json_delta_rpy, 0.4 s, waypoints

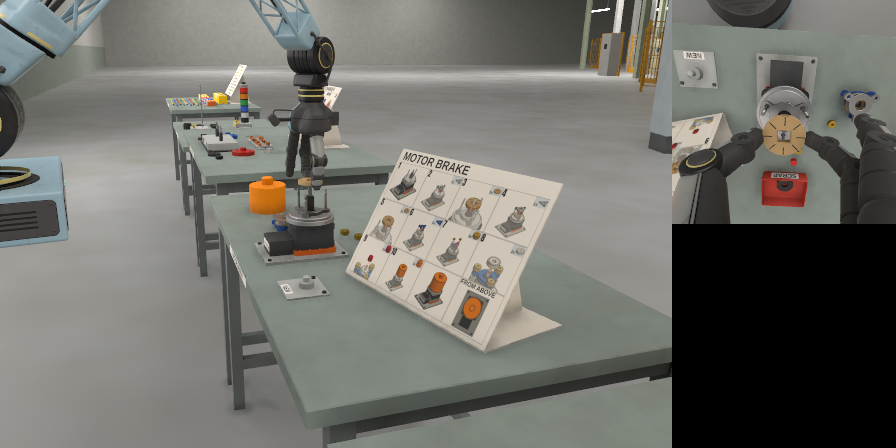R 708 180 184, -1 0 -100, 12 99 0, 51, tips 0 -38 176, 30 100 175, 0 36 178, -30 94 176. Base. Camera 186 -1097 472, 40 87 -28, 91 -42 0

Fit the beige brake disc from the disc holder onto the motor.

{"arm": {"position": {"x": -0.9, "y": -0.4, "z": -7.8}, "rotation": {"roll": 0.2, "pitch": -0.3, "yaw": 0.0}, "grip": 0.24, "thumb": {"thumb_x": 0.0, "thumb_y": 20.3, "thumb_z": -4.9}, "index": {"index_x": 0.0, "index_y": -0.3, "index_z": 0.1}, "middle": {"middle_x": 0.0, "middle_y": -30.2, "middle_z": -9.0}, "ring": {"ring_x": 0.0, "ring_y": 0.1, "ring_z": -0.1}}}
